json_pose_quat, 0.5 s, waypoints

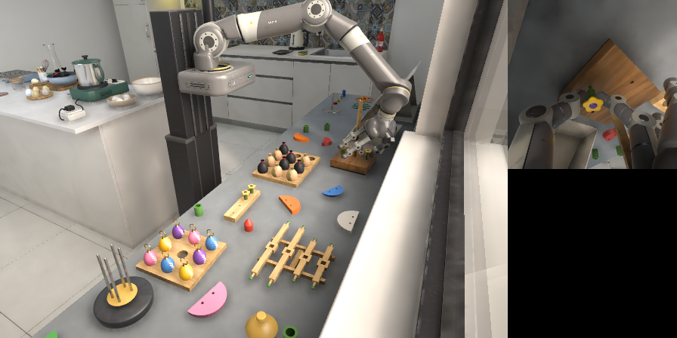R 645 206 870, -26 16 -95, -82 -56 13, 9, tips 0 -17 175, 30 108 169, 0 15 177, -30 108 170. Base. Camera 840 -1044 1451, -45 76 -48, 87 49 -3
{"arm": {"position": [0.645, 0.206, 0.870], "rotation": [0.010, -0.870, 0.468, 0.152], "gripper": 0.009, "thumb": [0.000, -0.017, 0.175], "index": [0.030, 0.108, 0.169], "middle": [0.000, 0.015, 0.177], "ring": [-0.030, 0.108, 0.170]}, "base": [0.000, 0.000, 0.000]}

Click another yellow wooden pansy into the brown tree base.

{"arm": {"position": [0.646, 0.206, 0.864], "gripper": 0.000, "thumb": [0.000, -0.012, 0.174], "index": [0.030, 0.099, 0.175], "middle": [0.000, 0.005, 0.173], "ring": [-0.030, 0.100, 0.174]}}
